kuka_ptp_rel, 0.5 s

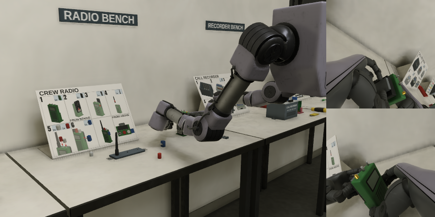R joints 48 -15 34 54 -47 -6, 678 104 845, -14 85 -50, 99 17 1, 54, tips 15 13 124, 24 82 126, 5 82 125, -12 43 55, -28 40 51. L joints 28 8 71 74 -52 24, 674 139 887, 13 -98 -15, -97 -15 16, 14, tips 17 -26 109, 22 -64 109, 5 -45 63, -12 -43 55, -28 -40 51. Torso joints 421. Base. Camera -640 875 1229, 88 -43 -19, -44 -90 -1

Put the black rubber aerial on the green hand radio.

R: PTP_REL {A1 -0.06, A2 -0.01, A3 0.10, A4 -0.05, A5 -0.03, A6 0.04}
R: GRIP(38.9)
R: SET_index({index_x 1.0, index_y 0.3, index_z 0.3})
L: PTP_REL {A1 -1.01, A2 9.89, A3 6.16, A4 3.67, A5 -11.54, A6 -2.50}
L: GRIP(26.0)
L: SET_thumb({thumb_x -1.1, thumb_y 6.2, thumb_z 0.0})
L: SET_index({index_x 1.2, index_y -10.2, index_z 1.0})
L: SET_middle({middle_x 0.0, middle_y 0.5, middle_z 7.3})
L: SET_ring({ring_x 0.0, ring_y 1.7, ring_z 7.0})
L: SET_little({little_x -0.2, little_y 1.1, little_z 4.1})
